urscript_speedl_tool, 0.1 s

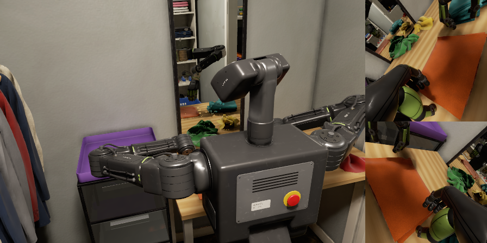R 259 682 1065, 0 100 -1, -73 1 68, 42, tips 14 19 124, 21 75 125, 4 75 125, -12 76 122, -27 77 110. L 28 686 1009, 0 100 -1, -37 -1 -93, 41, tips 15 -19 125, 21 -75 126, 4 -75 125, -13 -76 122, -27 -78 110. Base. Camera 1580, -2 40 92, 100 6 0

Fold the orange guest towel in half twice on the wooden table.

speedl(in_tool([0.069, -0.069, 0.039, -0.01, 0.02, 0.57]), a=5) # right
rq_move(140) # right
set_thumb([0.000, 0.000, 0.000]) # right
set_index([0.000, 0.000, 0.000]) # right
set_middle([0.000, 0.000, 0.000]) # right
set_ring([0.000, 0.000, 0.000]) # right
set_little([0.000, 0.000, 0.000]) # right
speedl(in_tool([0.082, 0.066, 0.033, -0.06, -0.01, -0.51]), a=5) # left
rq_move(140) # left
set_thumb([0.000, 0.000, 0.000]) # left
set_index([0.000, -0.011, 0.000]) # left
set_middle([0.000, 0.000, 0.000]) # left
set_ring([0.000, 0.000, 0.000]) # left
set_little([0.000, 0.000, 0.000]) # left
set_base([0.000, 0.000, 0.00])
